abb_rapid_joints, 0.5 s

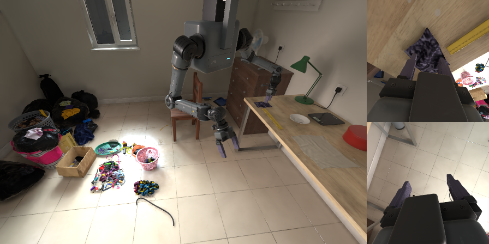R joints -16 8 0 123 -16 -71 21, 445 -249 983, 57 0 -82, 0 -100 0, 94. L joints -38 50 33 76 -70 -27 54, 164 658 864, 0 0 -100, 11 -99 0, 56. Torso joints 577. Base. Camera 764 -789 1607, -65 47 -60, 59 81 0
T_ROB_R: MoveAbsJ [-16.3,7.8,0.4,122.6,-16.4,-70.7,21.2], vmax, fine, tool0;
T_ROB_R: g_MoveTo 94.0;
T_ROB_L: MoveAbsJ [-38.0,49.7,33.2,76.5,-70.4,-26.8,53.7], vmax, fine, tool0;
T_ROB_L: g_MoveTo 56.1;
Set_torso [577.3];
Set_base [0.0,0.0,0.0];

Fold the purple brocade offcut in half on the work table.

T_ROB_R: MoveAbsJ [-16.3,7.7,0.4,122.6,-16.4,-70.7,21.2], vmax, fine, tool0;
T_ROB_L: MoveAbsJ [-32.9,48.0,30.1,69.6,-67.0,-28.5,58.4], vmax, fine, tool0;
Set_base [0.1,0.1,0.0];
